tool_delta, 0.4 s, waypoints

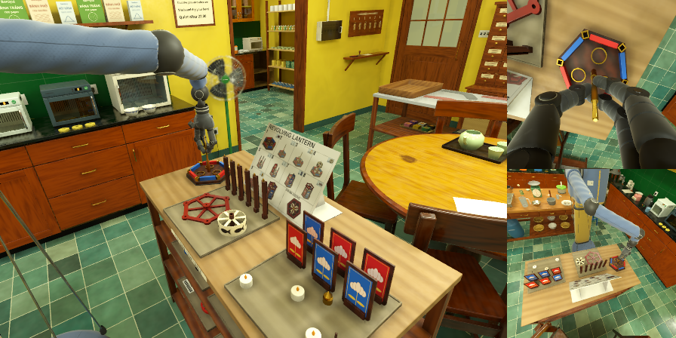R -243 541 1292, 1 100 -1, -74 2 67, 0, tips 0 -8 175, 15 11 178, -15 2 175. Base. Camera 679, -2 45 89, 100 5 0

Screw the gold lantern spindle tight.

R502495501500500593500t500517491i500484493m500492496 B500501500
